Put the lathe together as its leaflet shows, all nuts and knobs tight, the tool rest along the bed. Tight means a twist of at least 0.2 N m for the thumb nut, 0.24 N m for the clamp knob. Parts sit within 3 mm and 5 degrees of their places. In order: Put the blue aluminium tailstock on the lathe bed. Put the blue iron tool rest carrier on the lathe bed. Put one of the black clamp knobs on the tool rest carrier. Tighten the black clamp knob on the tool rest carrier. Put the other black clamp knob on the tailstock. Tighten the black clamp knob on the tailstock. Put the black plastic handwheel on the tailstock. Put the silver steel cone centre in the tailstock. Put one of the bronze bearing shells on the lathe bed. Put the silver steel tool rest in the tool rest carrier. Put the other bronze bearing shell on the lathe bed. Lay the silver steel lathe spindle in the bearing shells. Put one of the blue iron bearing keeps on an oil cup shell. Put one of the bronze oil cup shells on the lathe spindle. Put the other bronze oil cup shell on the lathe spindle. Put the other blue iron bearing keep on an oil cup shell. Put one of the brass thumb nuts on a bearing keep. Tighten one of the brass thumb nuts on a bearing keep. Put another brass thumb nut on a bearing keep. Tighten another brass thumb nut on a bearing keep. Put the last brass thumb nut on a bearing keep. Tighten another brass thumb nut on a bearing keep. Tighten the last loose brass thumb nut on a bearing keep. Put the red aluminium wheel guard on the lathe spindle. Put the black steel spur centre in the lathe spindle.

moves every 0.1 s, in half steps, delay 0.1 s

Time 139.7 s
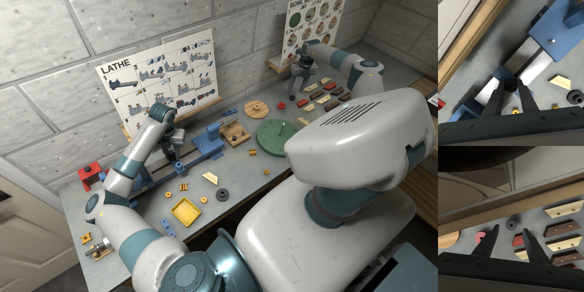C555 R612715497499600499599501517059e636627418 L455708381499600499600501492033e422665308

hold
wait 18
L500498497500512500500
L500498497500544500500
L500498497500574500500
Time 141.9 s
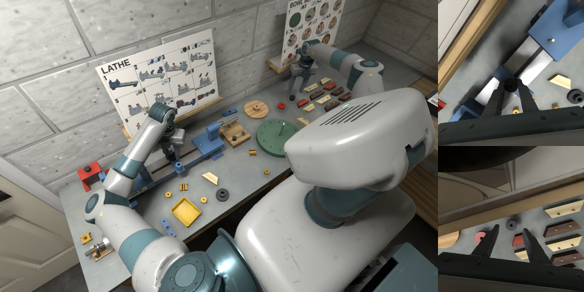C555 R612715497499600499599501517059e636627418 L455708381499600499599501489032e422665308

L500498497500594500500
L500498497500602500500
L500498497500604500500
L500498497500604500500
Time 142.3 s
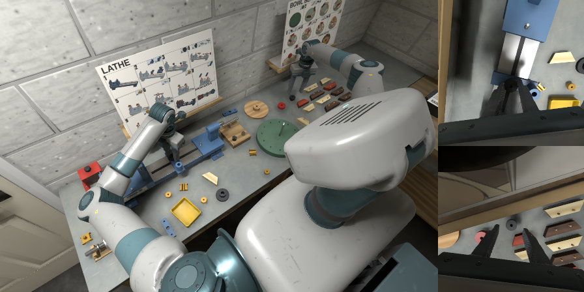C555 R612715497499600499599501517059e636627418 L455708381499600499581501441032e419661308

L500498497500604500500
L500498497500606500500
L500498497500606500500
L500498497500606500500
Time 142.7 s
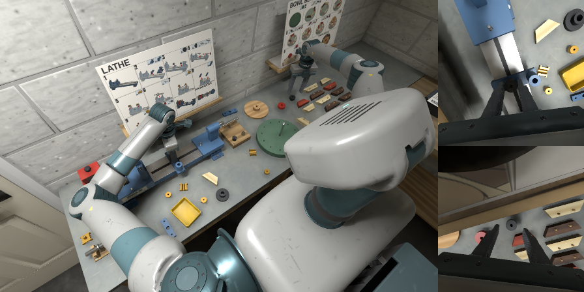C555 R612715497499600499599501517059e636627418 L455708381498600500534501406032e416656307

L500498497500604500500
L500498497500604500500
L500498497500604500500
L500498497500604500500
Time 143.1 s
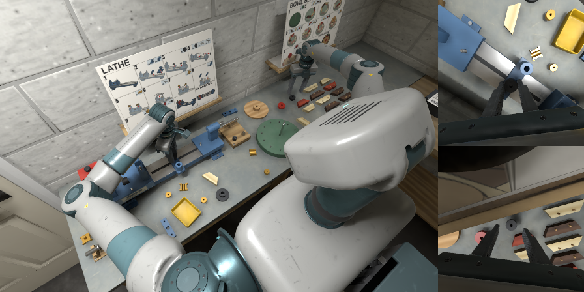C555 R612715497499600499599501517059e636627418 L455708381499600501475501403032e413651307

L500498497500604500500
L500498497500606500500
L500498497499606502500
L500498497499606502500
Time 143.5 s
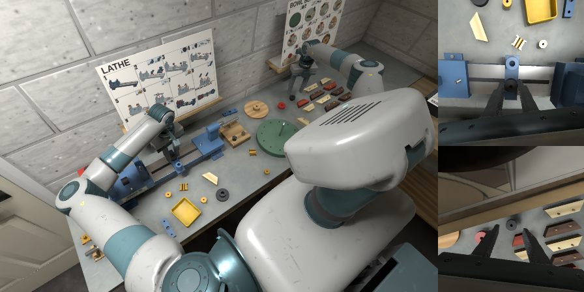C555 R612715497499600499599501517059e636627418 L455708381500600501425501434032e412647307

L500498497499604502500
L500498497500604500500
L500498497500592500500
L500498497500562500500
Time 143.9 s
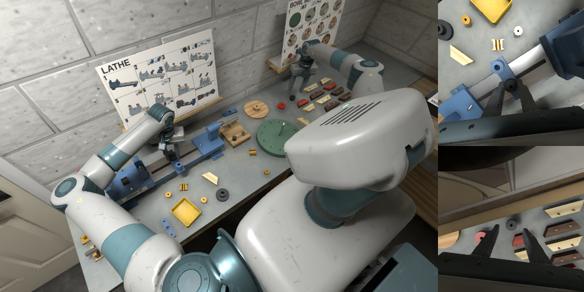C555 R612715497499600499599501517059e636627417 L455708381500600501401500488032e411644308

hold
hold
hold
hold
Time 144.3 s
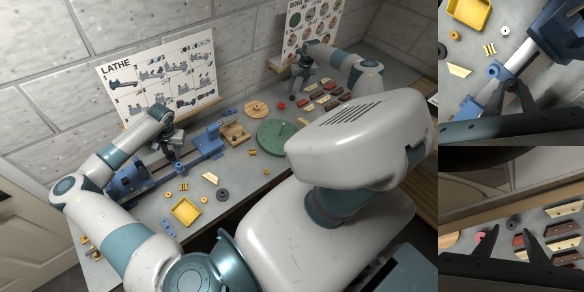C555 R612715497499600499599501517059e636627417 L455708381500600501400500508032e410642308

L500498497500500500518
hold
hold
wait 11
L500498497500490500500
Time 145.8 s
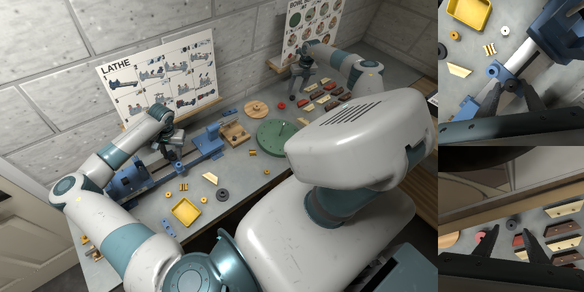C555 R612715497499600499599501517059e636627417 L455708381500600501400500508050e410642308

L500498497500466500500
L500498497500442500500
L500498497500426500500
L500498497502420501500
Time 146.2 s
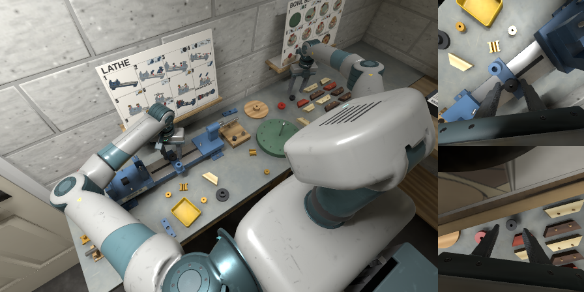C555 R612715497499600499599501517059e636627417 L455708381500600501401500488050e410643308

L500498497502420501500
L498500496500420500500
L498498496500420500500
L500498497500418500500
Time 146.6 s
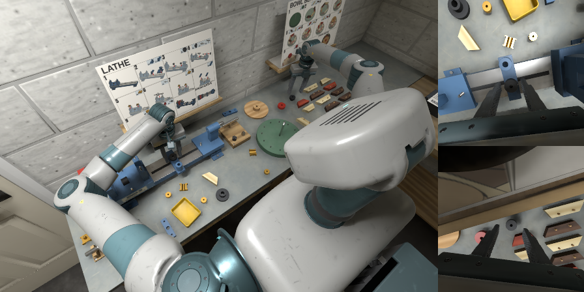C555 R612715497499600499599501517059e636627417 L455708381499600501417500445050e411646308

L500500497500418500500
L500500497502418501500
L498498496502420501500
L498498496502420501500
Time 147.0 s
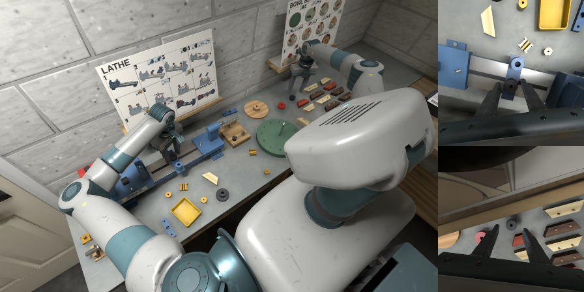C555 R612715497499600499599501517059e636627417 L455708381499600501451500413050e413649308

L500498497500420500500
L500498497500418500500
L500498497500418500500
L500500497500418500500
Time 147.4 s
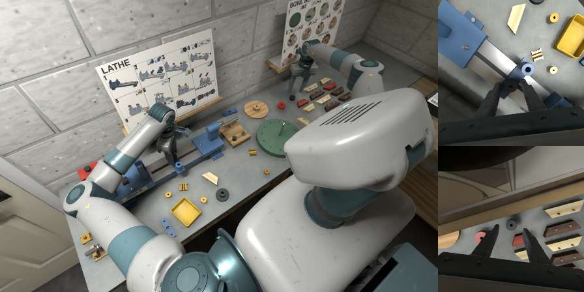C555 R612715497499600499599501517059e636627417 L455708381498600500495500400050e414652308

L500498497500420500500
L500498497500420500500
L500498497500420500500
L500500497500418500500
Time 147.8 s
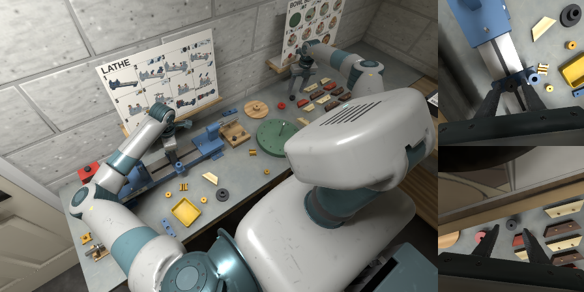C555 R612715497499600499599501517059e636627418 L455708381499600499540500408050e416656308

L500498497502418501500
L501500496502418501500
L500498497502420501500
L501498496500420500500
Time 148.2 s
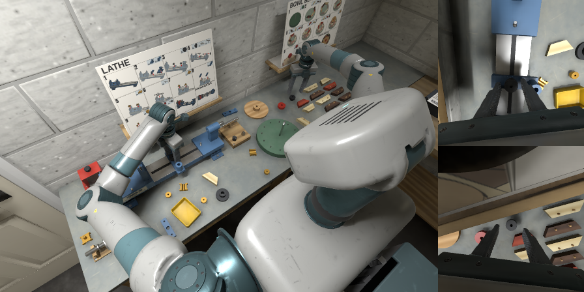C555 R612715497499600499599501517059e636627418 L455708381499600499577501436050e418660308

L500498497500420500500
L500498497500418500500
L500498497500428500500
L500500497500452500500
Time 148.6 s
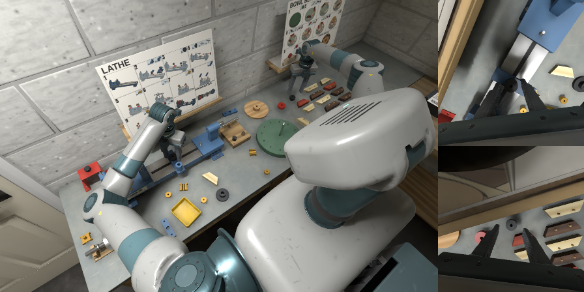C555 R612715497499600499599501517059e636627418 L455708381499600499597501477050e421664308

hold
hold
hold
hold
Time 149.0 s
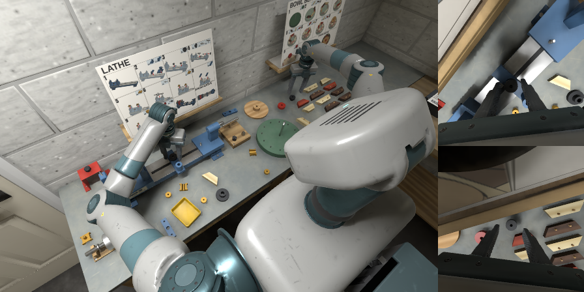C555 R612715497499600499599501517059e636627418 L455708381499600498600501492050e422666308

hold
hold
L500498497500500500495
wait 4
L498498496500500500495
hold
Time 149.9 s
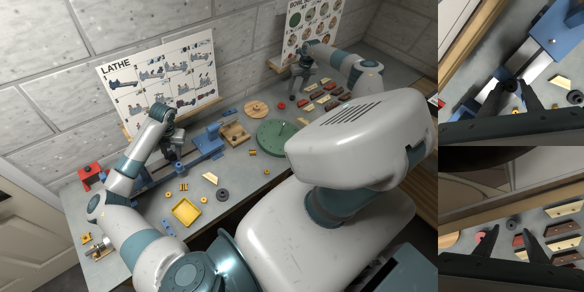C555 R612715497499600499599501517059e636627418 L455708381499600498600501492045e422666308

L500498497500500500495
L500498497
L500498497501500498495
hold
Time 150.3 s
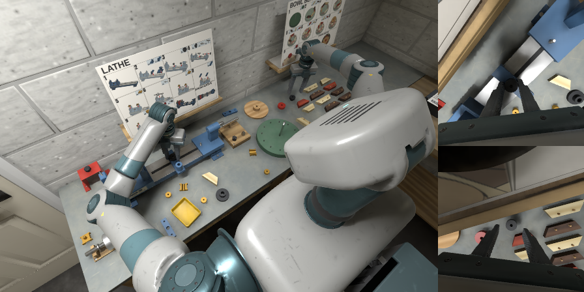C555 R612715497499600499599501517059e636627418 L455708381499600498600501492035e422666308

L500498497500500500495
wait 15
L500498497501500498500
hold
hold
hold
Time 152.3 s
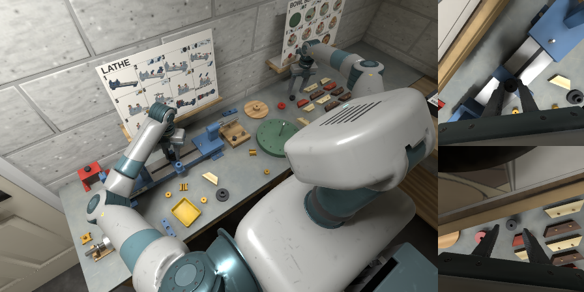C555 R612715497499600499599501517059e636627418 L455708381500600498600500492032e422666308

hold
L500498497500512500500
L500498497500542500500
L500498497500574500500
L500498497500596500500
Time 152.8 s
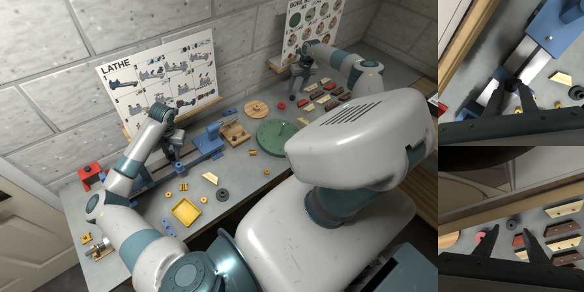C555 R612715497499600499599501517059e636627418 L455708381499600498598500480032e422665308

L500498497500602500500
L500498497500604500500
L500498497500604500500
L500498497500606500500
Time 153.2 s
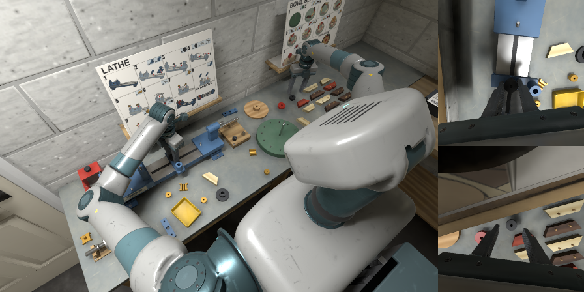C555 R612715497499600499599501517059e636627418 L455708381499600499571500430032e419660308

L500498497500606500500
L500498497500604500500
L500498497500604500500
L500498497500604500500
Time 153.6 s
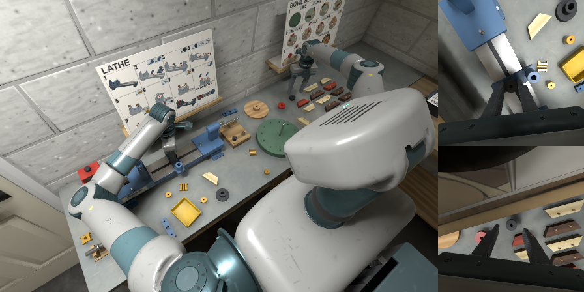C555 R612715497499600499599501517059e636627418 L455708381498600500519500402032e416655308

L500498497500606500500
L500498497498606499500
L500498497498604499500
L500498497500604500500
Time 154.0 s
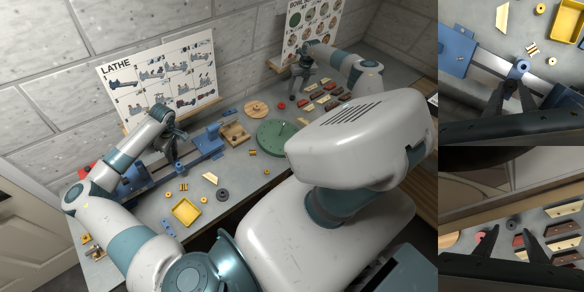C555 R612715497499600499599501517059e636627417 L455708381499600501460500408032e413651308

L500498497500604500500
L500498497500606500500
L500498497500606500500
L500498497500604500500
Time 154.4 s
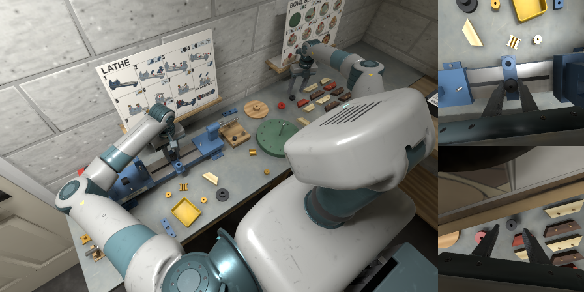C555 R612715497499600499599501517059e636627418 L455708381499600501416500446032e412647308

L500498497500604500500
L500498497500592500505
L500498497500564500500
hold
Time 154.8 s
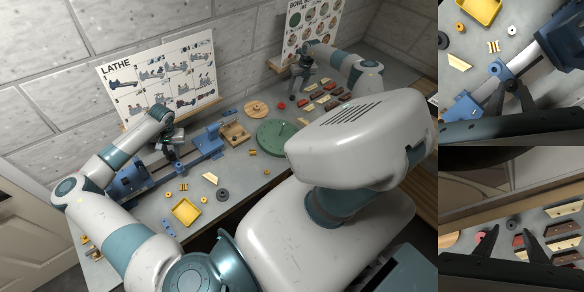C555 R612715497499600499599501517059e636627418 L455708381500600501400500499031e411644308

L500498497500498500500
hold
hold
hold
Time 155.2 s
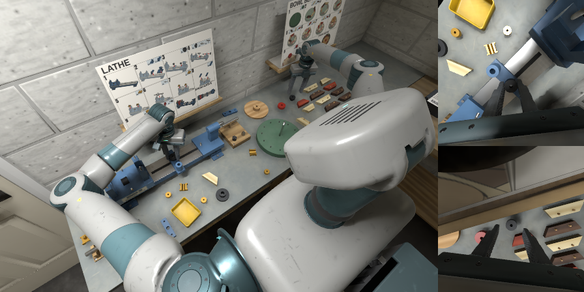C555 R612715497499600499599501517059e636627417 L455708381500600501400500502031e410643308

hold
L500498497500500500519
hold
hold
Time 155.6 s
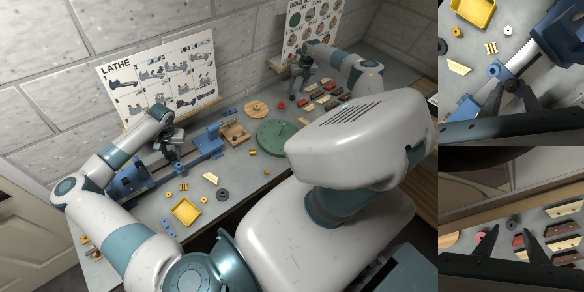C555 R612715497499600499599501517059e636627417 L455708381500600501400500502050e411643308

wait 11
L500498497500492500500
L500498497500470500500
L500498497500444500500
L500498497500428500500
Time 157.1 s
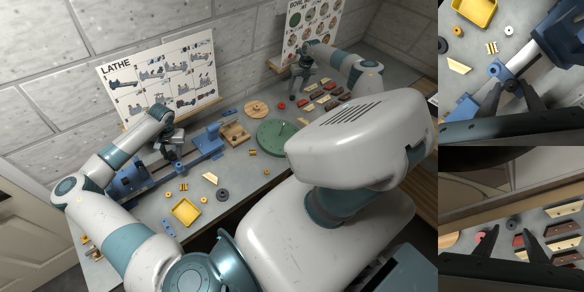C555 R612715497499600499599501517059e636627417 L455708381500600501400500497050e411643308

L500498497500420500500
L498500496502420501500
L498498496502418501500
L500498497502418501500
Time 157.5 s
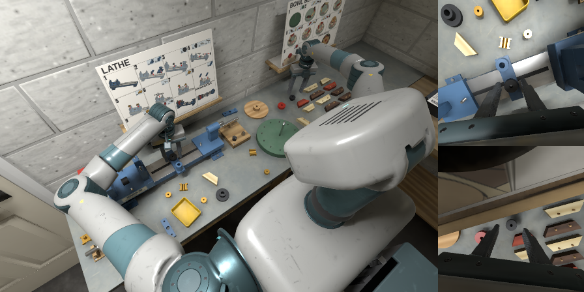C555 R612715497499600499599501517059e636627417 L455708381499600500410500456050e412646308

L501498496500418500500
L500500497500428500500
L500498497500450500500
hold
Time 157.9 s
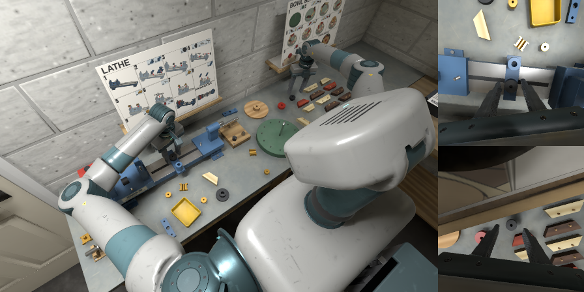C555 R612715497499600499599501517059e636627417 L455708381499600500439500420050e413649308

L500498497
hold
hold
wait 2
L500498497500500500495
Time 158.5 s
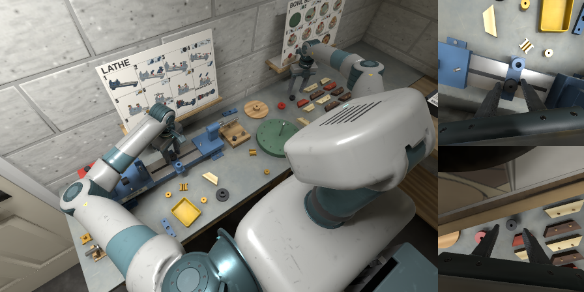C555 R612715497499600499599501517059e636627417 L455708381499600500449499414050e413650308

hold
L500498497500500500495
hold
L498498499501500498495
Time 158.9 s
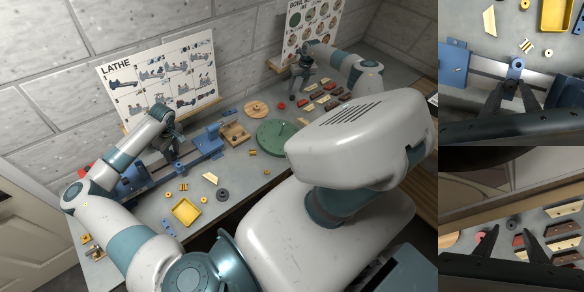C555 R612715497499600499599501517059e636627418 L455708381499600500449499414040e413650308

hold
L500498497500500500495
hold
L500498497502500501495
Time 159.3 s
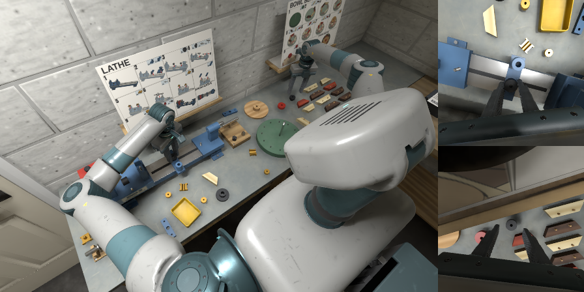C555 R612715497499600499599501517059e636627418 L455708381499600500449500414033e413650308

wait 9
L500498497500500500500
hold
hold
hold
hold
hold
hold
hold
L500498497500502500500
L500498497500510500500
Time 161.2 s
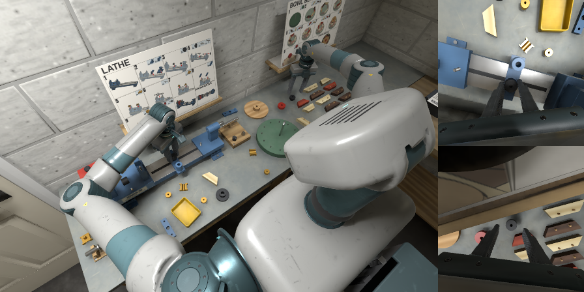C555 R612715497499600499599501517059e636627417 L455708381499600500448499414032e413650308

L500498497500520500500
L500498497500526500500
L500498497500530500500
L500498497500530500500
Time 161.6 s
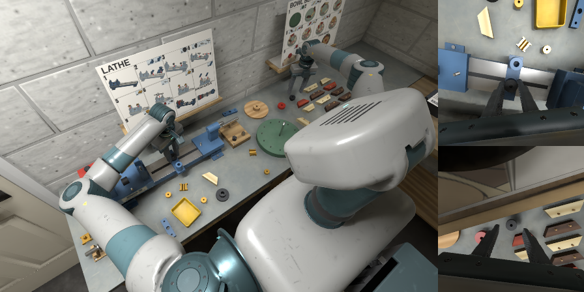C555 R612715497499600499599501517059e636627418 L455708381499600500440499420032e413649308

L500498497500530500500
L500498497500528500505
L500498497500528500500
L500498497500530500500
